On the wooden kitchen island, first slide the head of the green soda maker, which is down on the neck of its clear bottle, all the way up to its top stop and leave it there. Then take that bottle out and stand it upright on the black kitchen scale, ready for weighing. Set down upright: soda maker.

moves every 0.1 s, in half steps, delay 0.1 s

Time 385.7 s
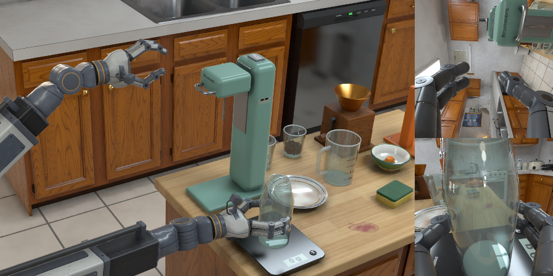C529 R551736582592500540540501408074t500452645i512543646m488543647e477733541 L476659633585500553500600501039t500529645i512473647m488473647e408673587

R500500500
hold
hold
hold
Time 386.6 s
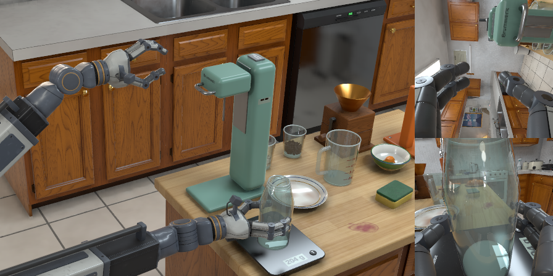C529 R551737582592500540540501408074t500452645i512543646m488543647e477734542 L476659633585500553500600501039t500529645i512473647m488473647e408673587

Rt500511500i500491500m500491500
Rt500501500i500500501m500500501
Rt500499500i500502500m500501500
Rt500497500i500502500m500502500
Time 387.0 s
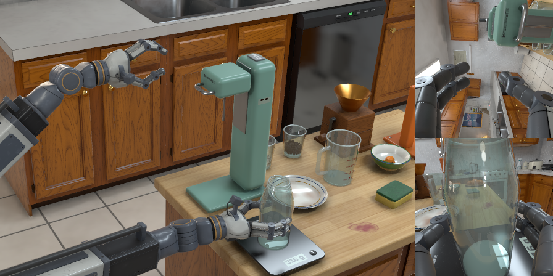C529 R551737582592500540540501408077t500451645i512545647m488544647e477734541 L476659633585500553500600501039t500529645i512473647m488473647e408673587

Rt500497500i500503500m500503500
R497498499t500493500i500508500m500509500
Rt500486500i500516500m500517500
Rt500480500i500519500m500520500
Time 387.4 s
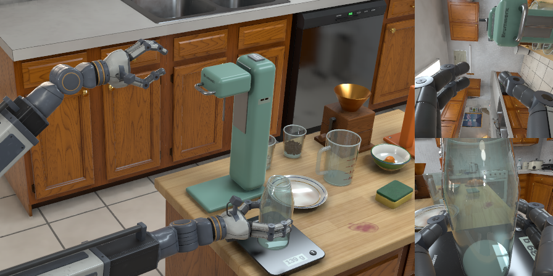C529 R551737582592500540540501408089t500445645i512551647m488551647e477734541 L476659633585500553500600501039t500529645i512473647m488473647e408673587

Rt500483500i500520499m500520499
Rt500490500
Rt500496500
Rt500499500i500502500
